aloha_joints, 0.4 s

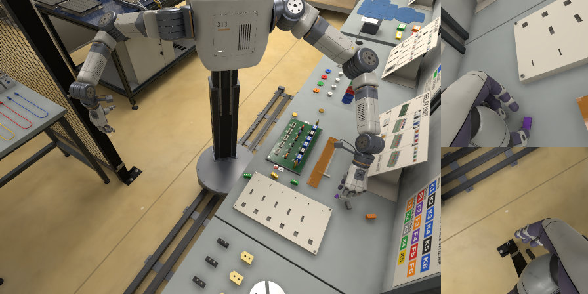R joints 107 134 -129 102 71 -75 -4, 62 -582 102, -66 24 -71, 67 -24 -71, 96, tips 15 -12 123, 21 106 124, 4 106 125, -13 107 122, -28 104 102. L joints 49 52 -75 67 96 -30 -26, 602 350 39, -5 -8 -100, -89 45 0, 15, tips 15 -26 124, 15 -69 126, 6 -44 75, -10 -40 66, -21 -39 60. Torso joints 819. Base. Camera 984 -191 910, -62 9 -78, 17 99 -2
[0.856, 0.907, -1.304, 1.162, 1.681, -0.532, -0.450, 0.16, 0.015, -0.026, 0.124, 0.015, -0.069, 0.126, 0.006, -0.044, 0.075, -0.010, -0.040, 0.066, -0.021, -0.039, 0.060, 1.870, 2.346, -2.246, 1.781, 1.241, -1.318, -0.078, 1.00, 0.015, -0.012, 0.123, 0.021, 0.106, 0.124, 0.004, 0.106, 0.125, -0.013, 0.107, 0.122, -0.028, 0.104, 0.102, 0.819, 0.000, 0.000, 0.000]

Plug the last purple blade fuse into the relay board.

[0.690, 0.920, -1.119, 1.339, 0.886, -0.552, 0.664, 0.16, 0.015, -0.026, 0.125, 0.015, -0.068, 0.126, 0.006, -0.044, 0.075, -0.010, -0.040, 0.066, -0.021, -0.039, 0.059, 1.872, 2.345, -2.248, 1.779, 1.241, -1.317, -0.079, 1.00, 0.015, -0.012, 0.123, 0.021, 0.106, 0.124, 0.004, 0.106, 0.125, -0.013, 0.107, 0.122, -0.028, 0.104, 0.102, 0.820, 0.000, 0.000, 0.000]
